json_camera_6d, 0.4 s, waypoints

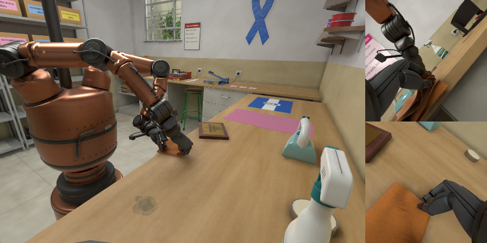R 5 129 737, -7 70 71, 86 40 -31, 0, tips 11 27 105, 15 38 104, 5 38 53, -8 36 47. L -84 116 746, 46 84 -29, -43 50 75, 0, tips 11 -32 106, 21 -42 105, 7 -45 107, -8 -36 47. Camera 1246, 2 -93 -36
{"right": {"position": [0.005, 0.129, 0.737], "rotation": [0.503, -0.591, 0.631, 0.862, 0.401, -0.311], "gripper": 0.000, "thumb": [0.011, 0.027, 0.105], "index": [0.015, 0.038, 0.104], "middle": [0.005, 0.038, 0.053], "ring": [-0.008, 0.036, 0.047]}, "left": {"position": [-0.084, 0.116, 0.746], "rotation": [-0.773, 0.221, -0.595, -0.435, 0.498, 0.750], "gripper": 0.000, "thumb": [0.011, -0.032, 0.106], "index": [0.021, -0.042, 0.105], "middle": [0.007, -0.045, 0.107], "ring": [-0.008, -0.036, 0.047]}}

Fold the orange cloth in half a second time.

{"right": {"position": [-0.004, 0.130, 0.734], "rotation": [0.560, -0.577, 0.595, 0.827, 0.423, -0.369], "gripper": 0.000, "thumb": [0.015, 0.050, 0.095], "index": [0.019, 0.018, 0.093], "middle": [0.005, 0.038, 0.052], "ring": [-0.008, 0.036, 0.047]}, "left": {"position": [-0.094, 0.117, 0.749], "rotation": [-0.818, 0.195, -0.542, -0.400, 0.485, 0.778], "gripper": 0.000, "thumb": [0.015, -0.056, 0.096], "index": [0.017, -0.032, 0.101], "middle": [0.004, -0.031, 0.100], "ring": [-0.008, -0.036, 0.047]}}
